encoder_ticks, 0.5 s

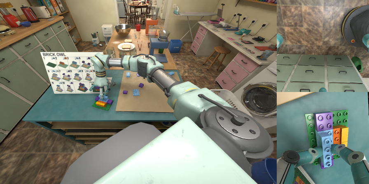R joints 80 15 -87 62 -111 101 97, 562 -41 913, -21 25 -95, -9 96 27, 75, tips 0 -8 145, 15 13 151, -95 55 130. L joints 105 80 -85 117 -128 134 -101, 359 429 1095, 0 0 -100, 0 -100 0, 142, tips 0 82 147, 71 -41 147, -71 -41 147. Torso joints 402. Base. Head -32 50. Camera 91 -38 1432, 54 -34 -77, -53 -85 0
2957,2219,1058,2750,785,3194,3149,75,0,-8,145,15,13,151,-95,55,130,3241,2960,1077,3384,587,3574,901,142,0,82,147,71,-41,147,-71,-41,147,402,0,0,2048,1685,2617

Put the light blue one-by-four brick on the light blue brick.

2954,2220,1058,2754,783,3191,3153,75,0,-15,148,19,8,149,-95,55,129,3241,2960,1077,3384,587,3574,901,142,0,82,147,71,-41,147,-71,-41,147,402,0,0,2048,1686,2617
